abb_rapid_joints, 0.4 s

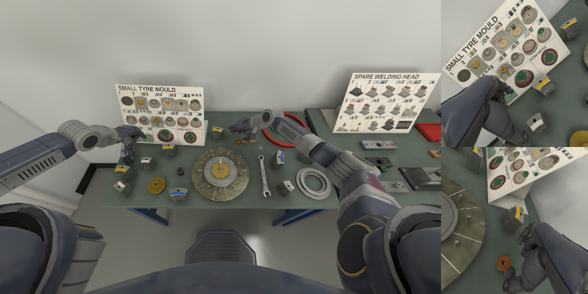R joints 31 58 -82 58 81 -46 -38, 602 -96 64, 2 2 -100, 58 82 3, 29, tips 16 16 107, 16 77 108, 6 43 74, -10 41 66, -21 39 59. L joints 82 86 -108 104 68 -38 22, 473 342 172, 0 0 -100, -99 17 0, 63, tips 15 8 124, 15 -97 126, 6 -43 74, -10 -40 66, -21 -39 59. Torso joints 705. Base. Head 0 56. Camera 105 1 705, 56 0 -83, 0 -100 0
T_ROB_R: MoveAbsJ [30.9,57.8,-82.2,58.1,81.3,-45.8,-38.0], vmax, fine, tool0;
T_ROB_R: g_MoveTo 29.4;
T_ROB_R: Set_thumb [15.6,16.0,107.3];
T_ROB_R: Set_index [16.2,77.3,108.0];
T_ROB_R: Set_middle [6.0,43.4,74.2];
T_ROB_R: Set_ring [-10.2,40.7,65.6];
T_ROB_R: Set_little [-21.1,38.8,59.2];
T_ROB_L: MoveAbsJ [81.9,86.2,-107.9,103.8,68.3,-37.8,21.7], vmax, fine, tool0;
T_ROB_L: g_MoveTo 62.8;
T_ROB_L: Set_thumb [14.8,7.7,124.2];
T_ROB_L: Set_index [14.6,-96.7,126.3];
T_ROB_L: Set_middle [6.2,-43.5,73.8];
T_ROB_L: Set_ring [-9.7,-40.3,66.2];
T_ROB_L: Set_little [-21.4,-39.1,59.5];
Set_torso [705.3];
Set_base [0.0,0.0,0.0];
Set_head [0.1,55.7];

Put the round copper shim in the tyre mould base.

T_ROB_R: MoveAbsJ [25.7,55.4,-77.1,46.4,89.3,-46.8,-56.3], vmax, fine, tool0;
T_ROB_R: g_MoveTo 29.0;
T_ROB_R: Set_thumb [15.3,16.2,106.5];
T_ROB_R: Set_index [16.2,77.8,108.0];
T_ROB_R: Set_middle [6.0,43.4,74.3];
T_ROB_R: Set_ring [-10.2,40.5,65.0];
T_ROB_R: Set_little [-20.8,38.9,58.5];
T_ROB_L: MoveAbsJ [82.0,86.2,-107.9,103.9,68.3,-37.8,21.7], vmax, fine, tool0;
T_ROB_L: g_MoveTo 63.3;
T_ROB_L: Set_thumb [14.2,7.8,124.2];
T_ROB_L: Set_index [14.5,-101.0,124.8];
T_ROB_L: Set_middle [6.2,-43.1,73.4];
T_ROB_L: Set_ring [-9.7,-40.4,66.3];
T_ROB_L: Set_little [-21.3,-39.2,59.9];
